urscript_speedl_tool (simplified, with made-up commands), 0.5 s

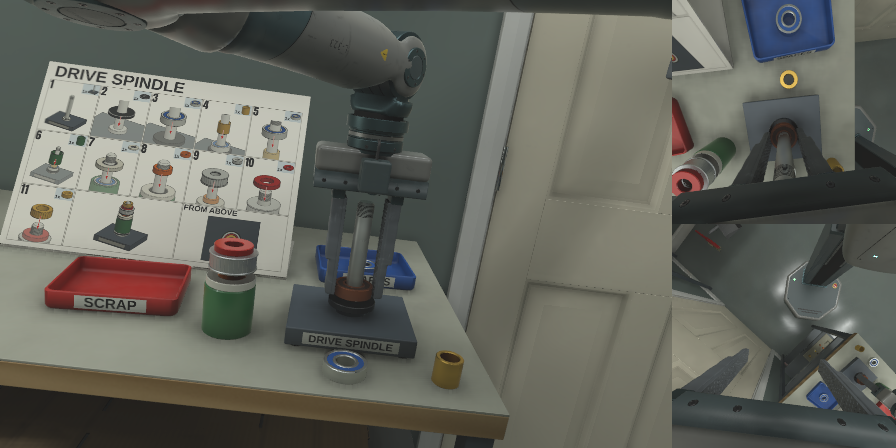R 472 -71 710, 0 100 0, -81 0 -59, 128. L 53 233 598, 0 100 0, 100 0 5, 46. Base. Camera 1173, 3 26 97, 99 -13 0

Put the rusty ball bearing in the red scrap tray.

right: speedl(in_tool([0.000, 0.000, 0.000, 0.00, 0.00, 0.00]), a=5)
right: rq_move(0)
left: speedl(in_tool([-0.005, -0.010, -0.210, 0.00, 0.00, 0.00]), a=5)
left: rq_move(183)
set_base([0.000, 0.000, 0.000])
